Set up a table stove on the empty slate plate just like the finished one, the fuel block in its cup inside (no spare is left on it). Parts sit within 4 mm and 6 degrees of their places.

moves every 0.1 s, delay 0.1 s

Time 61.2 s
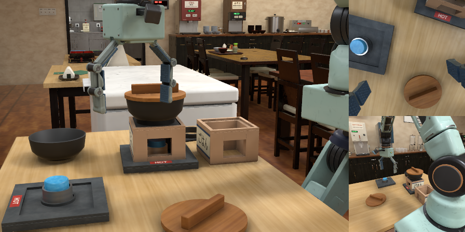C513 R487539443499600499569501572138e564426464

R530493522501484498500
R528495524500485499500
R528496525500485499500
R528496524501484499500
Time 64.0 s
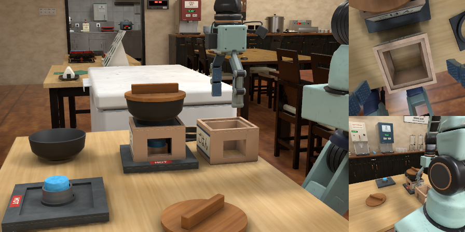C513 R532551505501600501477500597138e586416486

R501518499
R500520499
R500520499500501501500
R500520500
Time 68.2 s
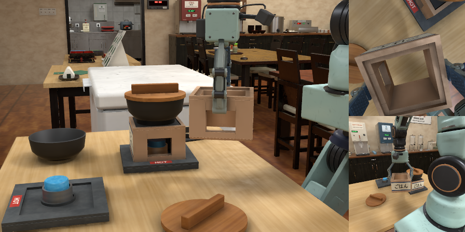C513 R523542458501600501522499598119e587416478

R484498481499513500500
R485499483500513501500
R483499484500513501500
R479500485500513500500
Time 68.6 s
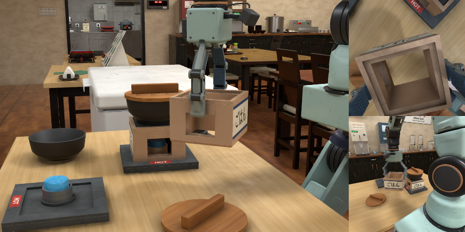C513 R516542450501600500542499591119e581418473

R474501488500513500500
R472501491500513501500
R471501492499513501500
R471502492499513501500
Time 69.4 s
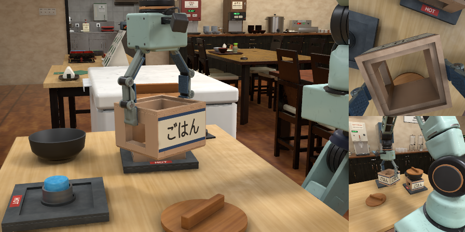C513 R491545442502600500575499566119e562428462

R471501492500513501500
R471501492500513501500
R471502492500514501500
R471502492500514501500
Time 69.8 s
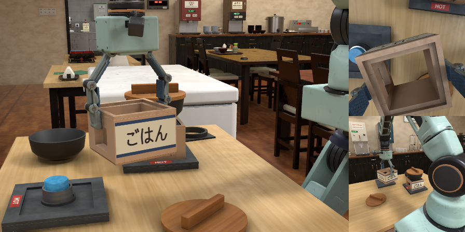C513 R478546438501600500587499549119e553435456

R470501493500513501500
R470502493499512501500
R470504492499510501500
R469506493500507501500
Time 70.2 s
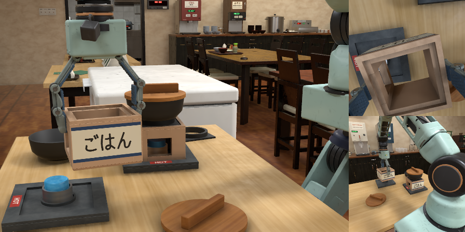C513 R465548435501600500595499532119e544445453

R469507493500505501500
R469507492500504501500
R472511493500503501500
R477517495499502501500
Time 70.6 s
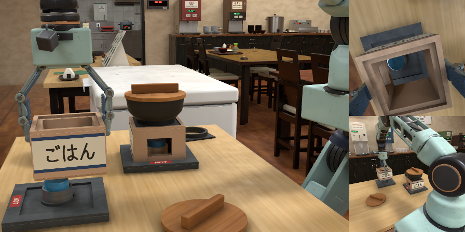C513 R452552431501600500597499525119e534459451

R487521497499501501500
R495521499
R500516500
R501510500500500500500
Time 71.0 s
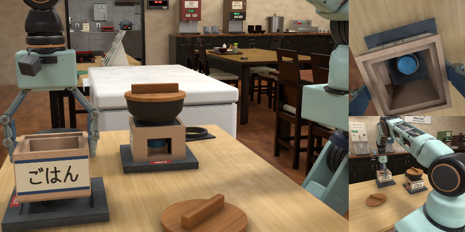C513 R448561431500600500597500524119e530466450

R500503500
R500500500
hold
hold
R500499500
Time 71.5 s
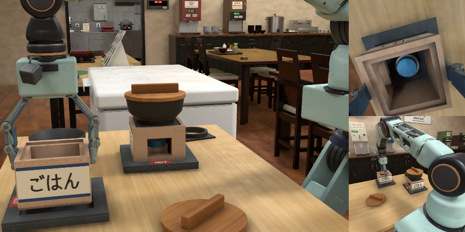C513 R448563431500600500597500524119e530466450

R500501501
R501502501
R501503501
R501503501
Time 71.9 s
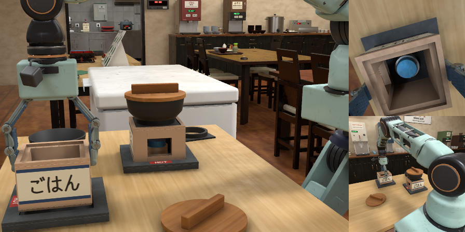C513 R448564431500600500597500524119e529467450

R501504501
R500503500
R500503500
hold
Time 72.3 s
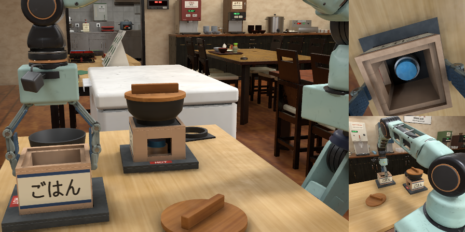C513 R448566431501600500597500524119e529468450

R500501500
hold
hold
R500502500500500500519
hold
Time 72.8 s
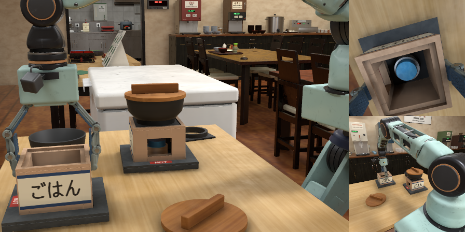C513 R448566431501600500597499524120e529468450

R500502500
hold
hold
hold
R500497500
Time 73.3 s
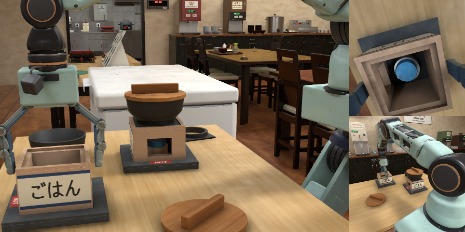C513 R448567431501600500597499524138e529468450

R500493500
R500486500
R500479500
R501475501
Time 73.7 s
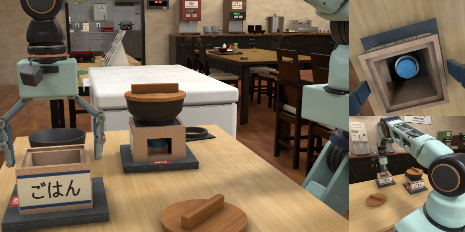C513 R448561431501600500597499524138e530466450

R502475502
R503477504
R503479504
R503484504
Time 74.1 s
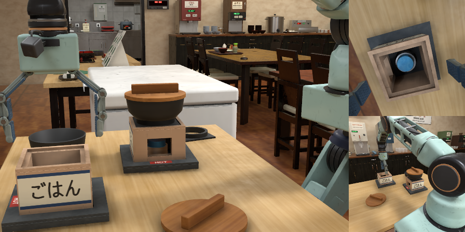C513 R449550433500600500597500524138e532460452

R502489503
R501494501
hold
R500500500
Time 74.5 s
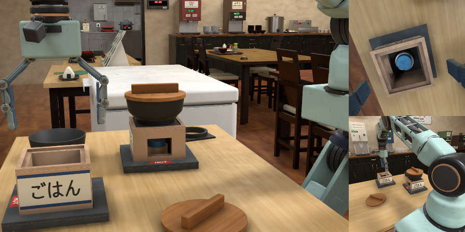C513 R450547433501600500597499524138e533458452

hold
hold
R504494505500499500477
R508487512500497500500
R512477519500494500500
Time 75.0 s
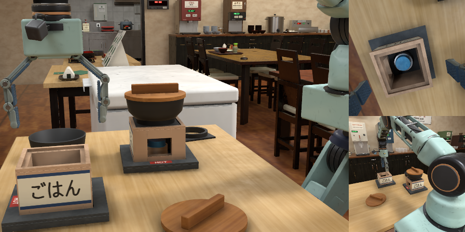C513 R451544436501600500596500526126e535455453

R515471524500492500500
R517467527500492500500
R518468527500492500500
R517472527500492499500
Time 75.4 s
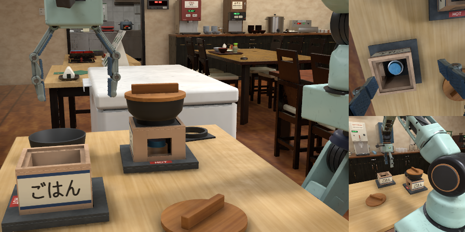C513 R459531447500600499592501538115e544441460

R518476529501492499500
R520483533501491499500
R523489537500491499500
R523493537500492499500
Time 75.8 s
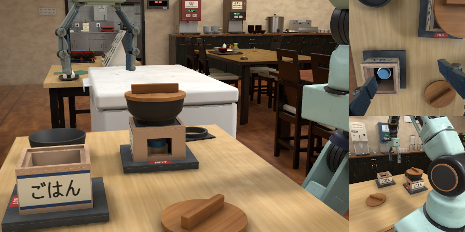C513 R467523461500600499587500550115e553432468

R523494538501492500500
R523494538501491500500
R523494538500492499500
R522494538500492499500
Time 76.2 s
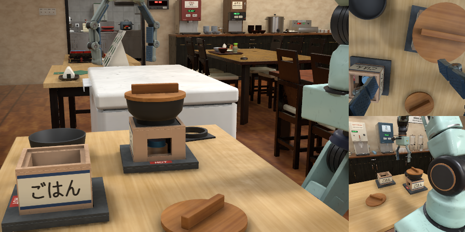C513 R478520478500600499579501561115e562425475

R522494537501492499500
R521494534501492499500
R518495529500494499500
R512496521500496499500
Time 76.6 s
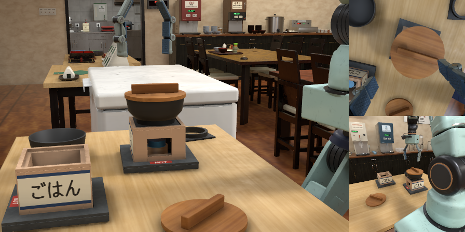C513 R486518493500600500572500570115e569421481

R508497513501497500500
R504499507
hold
R499500500500500499500
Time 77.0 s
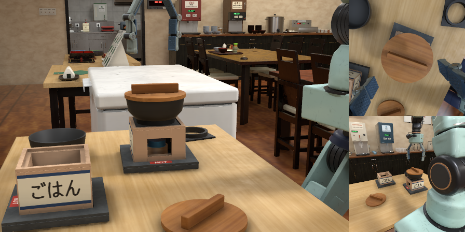C513 R489517497500600500570500572115e571420482

hold
hold
R503502506500499500500
R507505514500497500500
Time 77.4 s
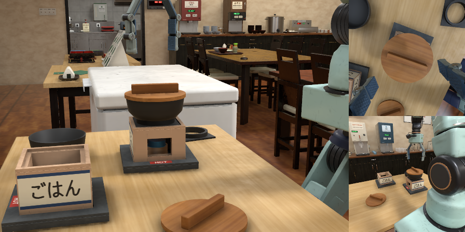C513 R489518498501600500569499572115e571420482

R511507523500495500500
R514508530500494500500
R516510532500494500500
R516511533500493500500
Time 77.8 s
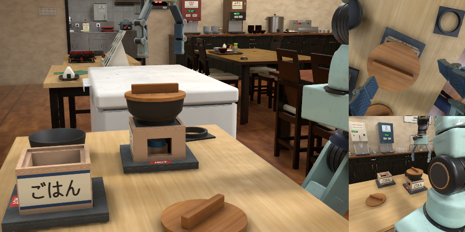C513 R495521510501600500563500578115e573419486

R516511533500493500500
R516511533500494500500
R516510532501494500500
R515511532501493500500
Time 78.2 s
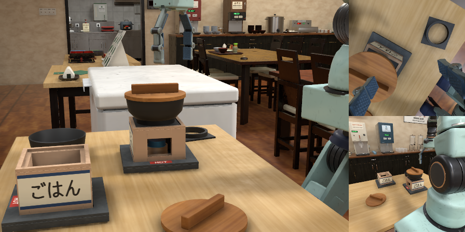C513 R501526523500600500555500583115e573419489

R515512532500493500500
R514514531500494500500
R511521526501495500500
R508528522501495500500
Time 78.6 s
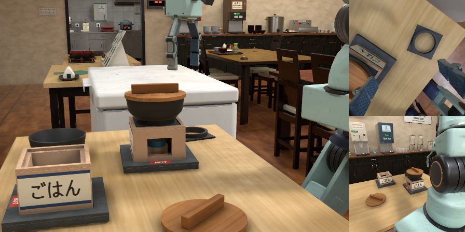C513 R508533538500600500546500589115e571420494

R507531520500495500500
R507531520500495500500
R507530520501495500500
R506531519501495500500
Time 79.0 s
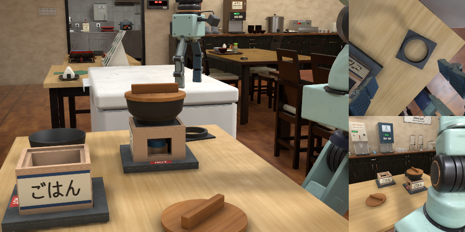C513 R511547547501600500538500592115e563425500

R504533513
R503534508500499500500
R502532505
R501529503
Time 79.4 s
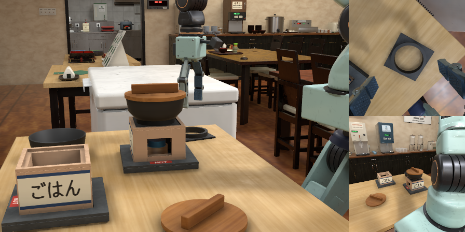C513 R512562551501600500536500593115e555431506

R501521502
R501513501
R501506501
hold
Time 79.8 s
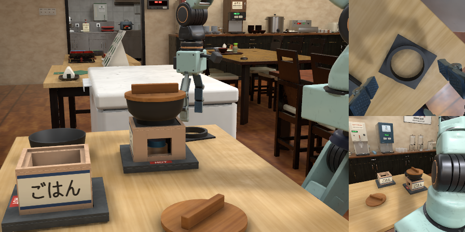C513 R512568552501600500536500593115e552434508

hold
hold
R500503500
R500508499
R499514499500499500500
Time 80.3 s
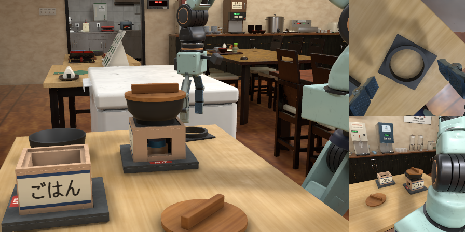C513 R512570552501600500536500593115e551434509

R499517500
R499518500
R499515500
R500511500
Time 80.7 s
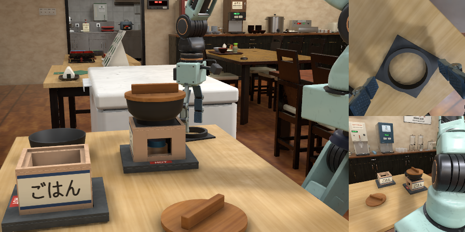C513 R512578552501600500535500594115e547438511

R500506501
R501503500
hold
hold
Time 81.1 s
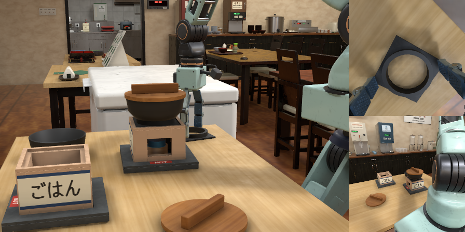C513 R512579552501600500535500594115e546439512

hold
R499500500500499500468
hold
R500500500
hold
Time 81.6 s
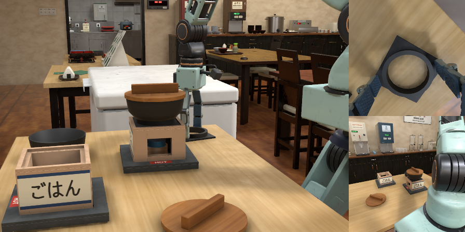C513 R512579552501600500534500594093e546439512

hold
hold
hold
hold
R500493499
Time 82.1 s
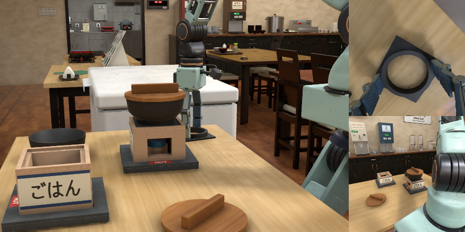C513 R512579552501600500534500594091e546439512

R500485499e505492491
R500474500
R499465499
R499461497
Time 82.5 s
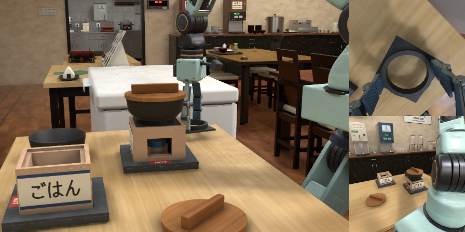C513 R512569551501600500534500594091e551434508

R498462495
R498464495
R498464494
R498465494
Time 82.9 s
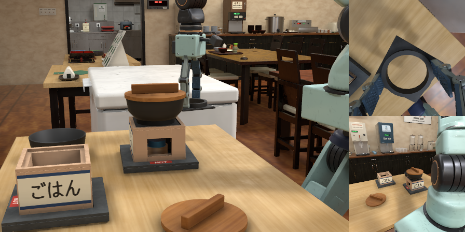C513 R511553549501600500534500594091e559427502

R497465493
R496466490500501500500
R495468486
R493472481500501500500
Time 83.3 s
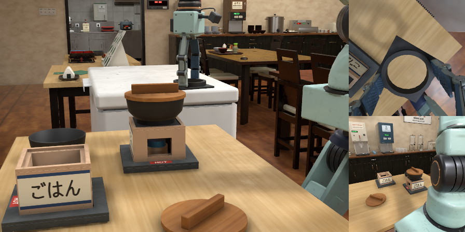C513 R510540545500600500535500594091e565423498

R491474476500501500500
R490475475500501500500
R489476475500502500500
R489480474
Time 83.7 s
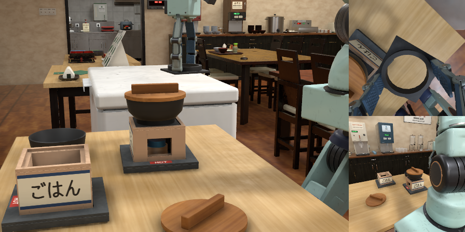C513 R506528535500600501537499593091e572420493

R488484472499501500500
R486490470499501500500
R485496468500502500500
R484499467
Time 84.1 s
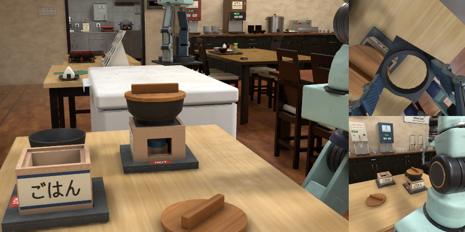C513 R499523521501600501539499592091e574419489

R484498467499501500500
R485497467499501500500
R485498467500501501500
R484499467500502501500
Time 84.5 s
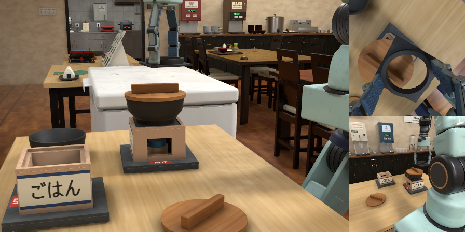C513 R493523506501600501541499591091e572420485

R484499467
R483500468499501500500
R483502469500502500500
R482504470500502500500
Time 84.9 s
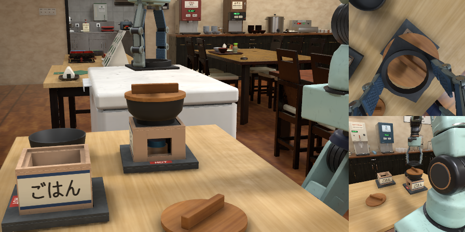C513 R485523492501600500544499590091e567422481

R482503469
R482502469500501501500
R482503469500502501500
R482503469499502500500
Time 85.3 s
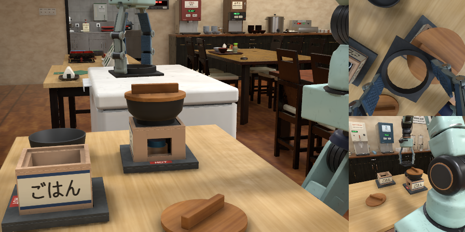C513 R477525478501600501546499589091e560426476

R482503469499502500500
R482503469
R482504469500502501500
R482507471
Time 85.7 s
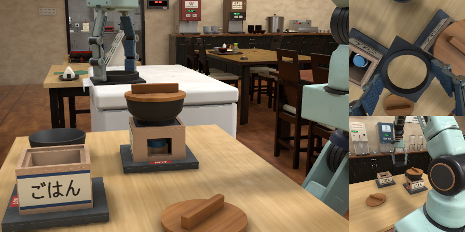C513 R469527464501600500548499587091e553431470

R483511472
R483514473500501500500
R483514473
R483514473
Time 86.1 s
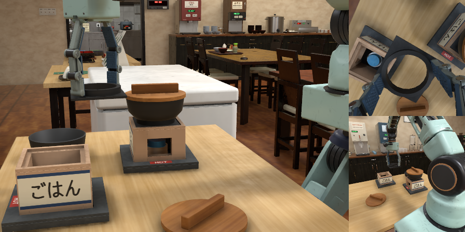C513 R461533452501600501550499587091e544439464

R482514472499501501500
R483515473
R483515474
R483517475500501501500
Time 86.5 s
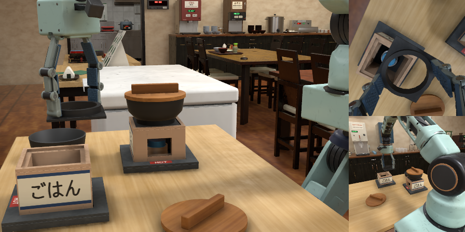C513 R454540440501600500551499586091e537450458

R484519477
R488520483
R492519489
R496515495
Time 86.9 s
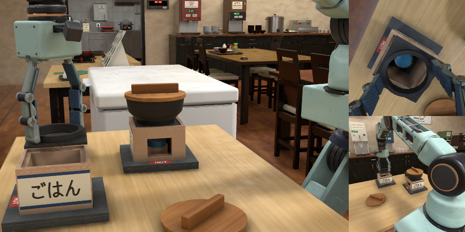C513 R448549432501600501551499586091e531461454

R499511499
R500505500
hold
hold
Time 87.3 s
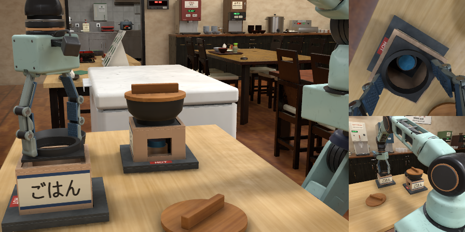C513 R448553431500600500551500586091e530462454

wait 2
R501500500
R501501500
R501502500
R501503500
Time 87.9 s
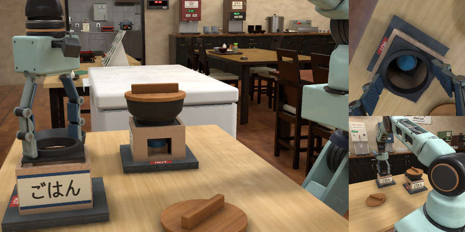C513 R448554431500600500551500586091e530462454

R500504500
R500504500
R500503500
R500502500
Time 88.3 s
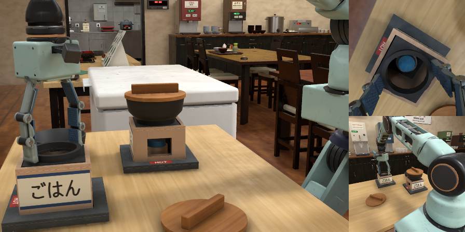C513 R448556431500600500551500586091e530463453

R500501500
R500502500
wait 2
R500503500500500500518
hold
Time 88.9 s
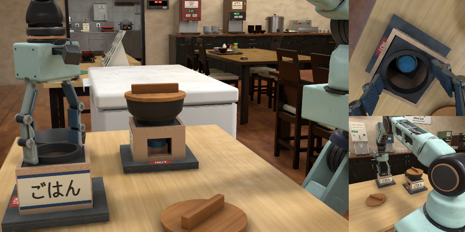C513 R448556431500600500551500586092e530463453

hold
hold
hold
hold
R500497500
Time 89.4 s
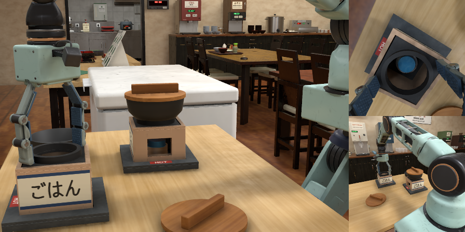C513 R448557431500600500551500586109e530463453

R500492500
R500486500
R500480501
R501479505500502500500
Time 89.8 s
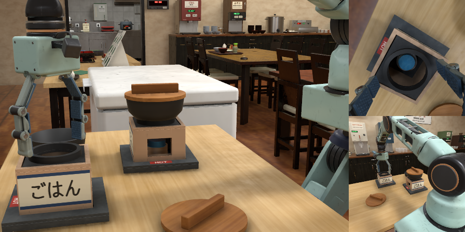C513 R448551431500600500551500586109e531461454

R500483510500504500500
R500488510500504499500
R500492508500503499500
R500495504
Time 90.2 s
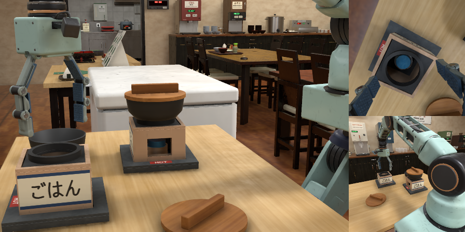C513 R448545435501600500556500583109e532458456

hold
hold
hold
R500500507500503501460
R499499516500506501460
